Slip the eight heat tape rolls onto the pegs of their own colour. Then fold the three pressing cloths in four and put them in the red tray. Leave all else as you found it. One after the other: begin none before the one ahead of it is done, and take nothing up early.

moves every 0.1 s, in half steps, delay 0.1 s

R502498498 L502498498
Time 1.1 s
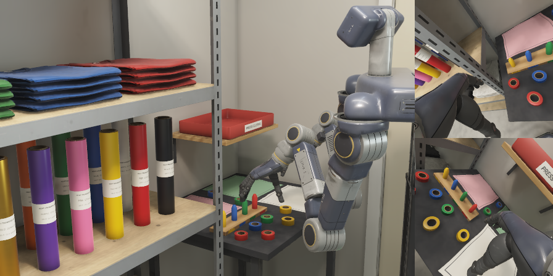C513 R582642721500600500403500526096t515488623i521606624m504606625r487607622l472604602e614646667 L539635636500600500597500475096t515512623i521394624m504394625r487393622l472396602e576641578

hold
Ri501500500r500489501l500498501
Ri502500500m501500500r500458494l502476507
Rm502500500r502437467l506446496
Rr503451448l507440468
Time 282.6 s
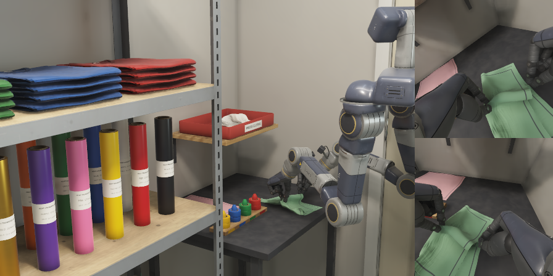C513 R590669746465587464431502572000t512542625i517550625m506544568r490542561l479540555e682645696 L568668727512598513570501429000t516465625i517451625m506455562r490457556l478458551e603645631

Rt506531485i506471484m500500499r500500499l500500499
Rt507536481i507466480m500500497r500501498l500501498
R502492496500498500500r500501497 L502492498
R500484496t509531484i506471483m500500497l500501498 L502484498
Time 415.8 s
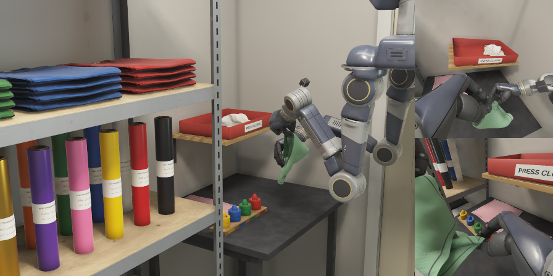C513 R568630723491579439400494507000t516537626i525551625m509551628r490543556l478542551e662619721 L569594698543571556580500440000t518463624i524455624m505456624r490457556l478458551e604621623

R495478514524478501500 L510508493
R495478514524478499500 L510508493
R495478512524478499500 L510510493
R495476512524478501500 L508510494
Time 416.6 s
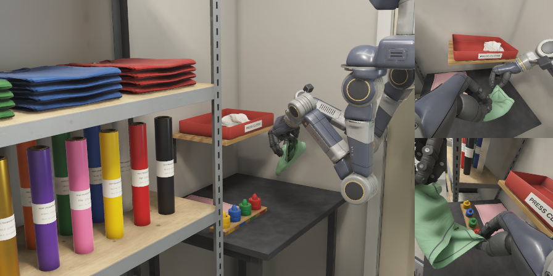C513 R566621731506596471404498472000t516537626i525551625m509551628r490543556l478542551e650610736 L572599696543571556580500440000t518463624i524455624m505456624r490457556l478458551e612621618

R496476502521480511500 L506512498
R498476502521482515500 L504512498
R500476502519482517500 L504514498
R500478502519482517500 L504512498
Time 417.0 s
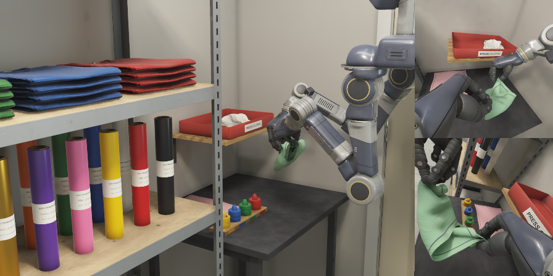C513 R565616733501599488409496459000t516537626i525551625m509551628r490543556l478542551e649609738 L573602696543571556580500440000t518463624i524455624m505456624r490457556l478458551e616621616

R500478500521484517500 L506512498
R500476500521484517500 L504512498
R500476500521482515500 L504512500
R500478502521482515500 L504512498
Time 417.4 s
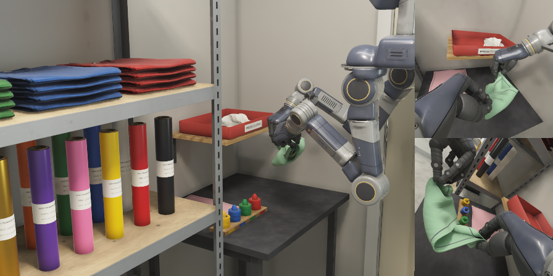C513 R564611734489599503416492446000t516537626i525551625m509551628r490543556l478542551e650608739 L573605696543571556580500440000t518463624i524455624m505456624r490457556l478458551e619621614

R500478502521482515500 L504512498
R500476500521482515500 L504512498
R500476500521484515500 L504514498
R500478500521484515500 L506514498
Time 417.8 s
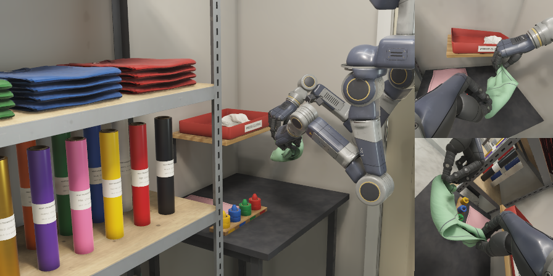C513 R563606735477596516425494434000t516537626i525551625m509551628r490543556l478542551e650608740 L574608696543571556580500440000t518463624i524455624m505456624r490457556l478458551e622620612

R500480500521482515500 L506514498
R500480502519484513500 L504512498
R498482504517486511500 L502510498
R498484502514490507500 L502508498
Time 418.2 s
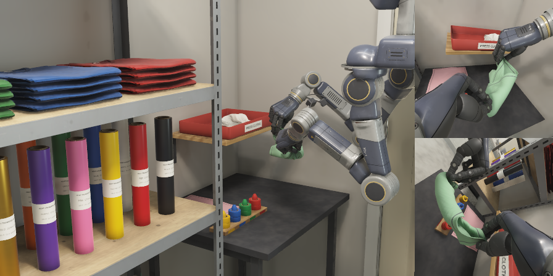C513 R563602736466590527434497425000t516537626i525551625m509551628r490543556l478542551e650607741 L574611696543571556580500440000t518463624i524455624m505456624r490457556l478458551e624619611

R500488500510492505500 L502506498
hold
R502498500502498502500
L502500498
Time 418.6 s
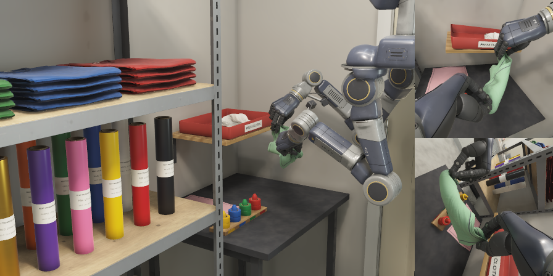C513 R562600737461587531438500422000t516537626i525551625m509551628r490543556l478542551e650607742 L574612696543571556580500440000t518463624i524455624m505456624r490457556l478458551e625619610

hold
hold
hold
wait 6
Re493504488
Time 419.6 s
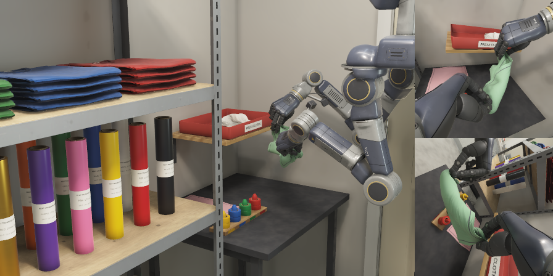C513 R562600737461587531438500422000t516537626i525551625m509551628r490543556l478542551e651607742 L574612695543571556580500440000t518463624i524455624m505456624r490457556l478458551e625619610

Re486510475
Re482512467
Re482510467
Re484508473
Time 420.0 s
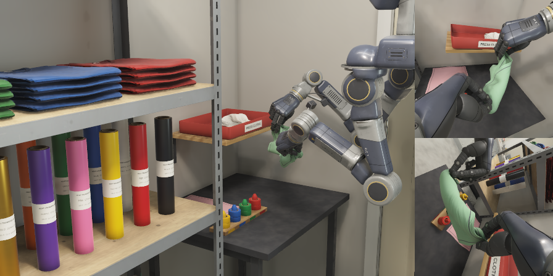C513 R562600737461587531438500422000t516537626i525551625m509551628r490543556l478542551e647609735 L574612695543571556580500440000t518463624i524455624m505456624r490457556l478458551e625619610

hold
hold
hold
L500514504
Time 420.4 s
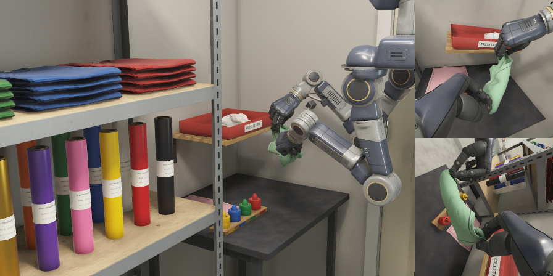C513 R562600737461587531438500422000t516537626i525551625m509551628r490543556l478542551e646610734 L574612695543571556580500440000t518463624i524455624m505456624r490457556l478458551e625619610

L497532510
L493550514
L491560517
L489562521
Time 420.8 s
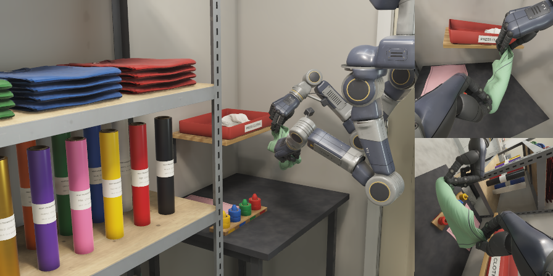C513 R562600737461587531438500422000t516537626i525551625m509551628r490543556l478542551e646610734 L573622699543571556580500440000t518463624i524454624m505456624r490457556l478458551e627619609

L487558523
L487558525
L486556525
L486552525
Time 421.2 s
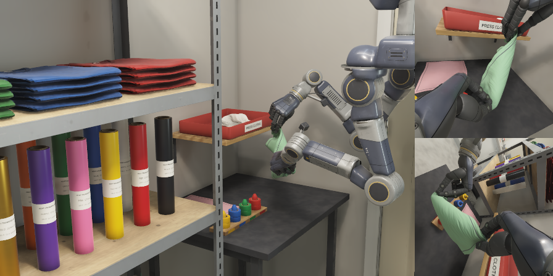C513 R562600737461587531438500422000t516537626i525551625m509551628r490543556l478542551e646610734 L570635704543571556580500440000t518462624i524454624m505456624r490457556l478458551e625619610

L487544523
L491532519
R502498498 L495522512
L498512504
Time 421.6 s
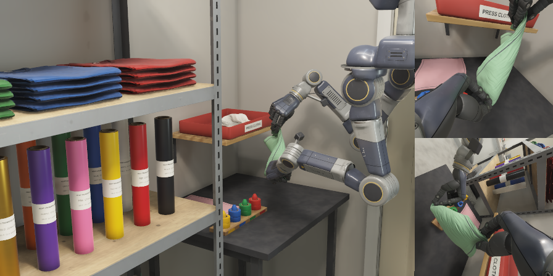C513 R562600737461587531438500422000t516537626i525551626m509551628r490543556l478542551e646610734 L567643709543571556580500440000t518462624i524454624m505455624r490457556l478458551e622620611

hold
L502500498
hold
hold
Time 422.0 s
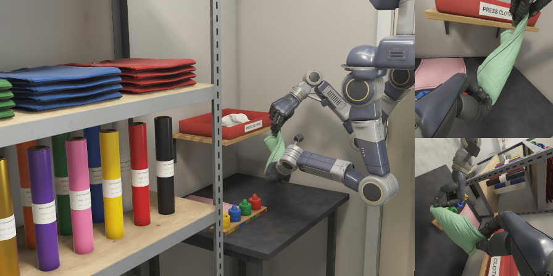C513 R562600737461587531438500422000t517537626i525552626m509551628r490543556l478542551e646610734 L567643709543571556580500440000t518462624i524454624m505455624r490457556l478458551e622620611

L500492492t498490496i499501499m501500498r500501502l500501501
L497484482t497508500i501486502m502482501r500501503l501503503
L494478474504498498500t497522501i501471502m501471502r500502508l501502507
L490476469506500496500t497526502i501475501m500475501r500501505l501501505
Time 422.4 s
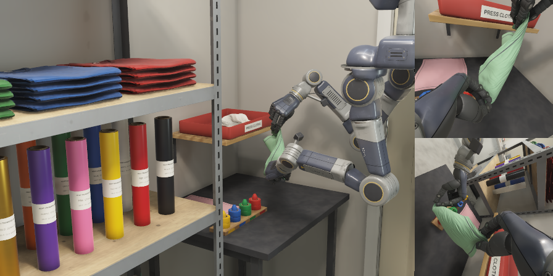C513 R562600737461587531438500422000t516537626i525551625m509551628r490543556l478542551e646610734 L566640706543570557580500440015t516469624i525439626m506439626r490459560l479461554e624620611

L486472465508500496500t499517501i497476498m500477499
L484472465510500493500i497487498m500489499r500500502l500500502
L482472465510500493500i499496500m500496500
L482472465510500493500i500502500m500502500r500500502l500500502
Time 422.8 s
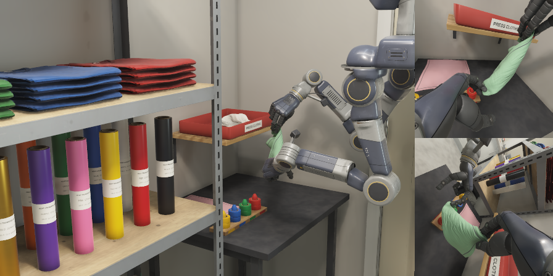C513 R562600737461587531438500422000t516537626i525551625m509551628r490543556l478542551e646610734 L563634699546564562580500441053t515486625i523417625m506418625r490459564l479461558e625620612

L484476467510500493500r500500502
L488480471508500494500i500502500
L491484477506502496500
L493490482504502498500
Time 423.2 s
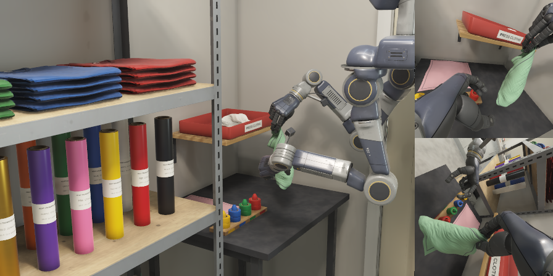C513 R562600737461587531438500422000t516537626i525551625m509551628r490543556l478542551e646610734 L559630693548558565580500440051t515486625i523421625m506420625r490459566l479461559e624620614

L497494488502500498500
hold
hold
L502500500
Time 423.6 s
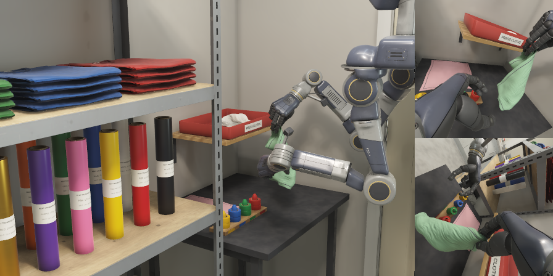C513 R562600737461587531438500422000t516537626i525551625m509551628r490543556l478542551e646610734 L559629691549557566580500440051t515486625i523421625m506420625r490459566l479461559e624620614

hold
hold
hold
L500500500
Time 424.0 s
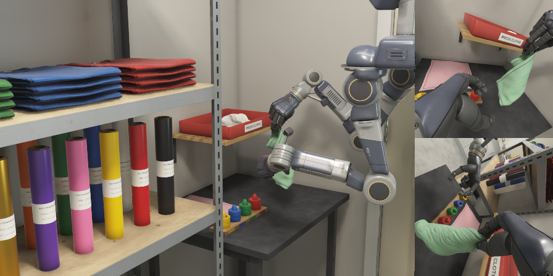C513 R562600737461587531438500422000t516537626i525551625m509551628r490543556l478542551e646610734 L559629691549557566580500440051t515486625i523421625m506420625r490459566l479461559e624620614

hold
hold
hold
hold
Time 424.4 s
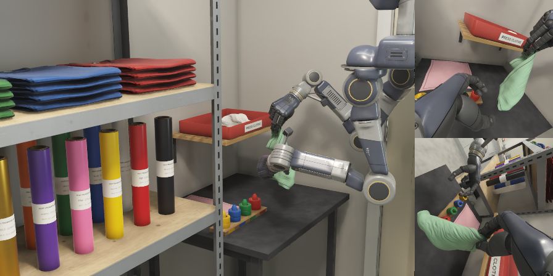C513 R562600737461587531438500422000t516537626i525551625m509551628r490543556l478542551e646610734 L559629692549557566580500440051t515486625i523421625m506420625r490459566l479461559e624620614

hold
hold
hold
hold
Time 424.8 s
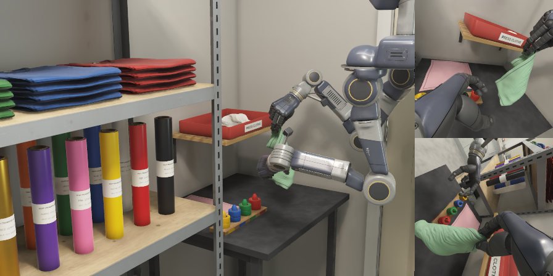C513 R562600737461587531438500422000t516537626i525551625m509551628r490543556l478542551e646610734 L559629691549557566580500440051t515486625i523421625m506420625r490459566l479461559e624620614

hold
hold
hold
hold
